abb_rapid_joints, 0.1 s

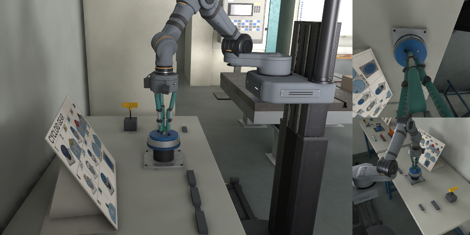R joints 22 -59 43 99 -11 43 70, 521 175 136, 0 1 -100, -71 -71 0, 17. Torso joints 833. Base. Camera 559 1329 532, -7 -95 -30, -100 7 2
MoveAbsJ [22.2,-58.7,43.2,99.4,-10.7,43.1,70.0], vmax, fine, tool0;
g_MoveTo 16.8;
Set_torso [832.9];
Set_base [0.0,0.0,0.0];

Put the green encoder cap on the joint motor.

MoveAbsJ [22.3,-58.7,43.4,99.6,-10.8,42.7,70.3], vmax, fine, tool0;
g_MoveTo 9.6;
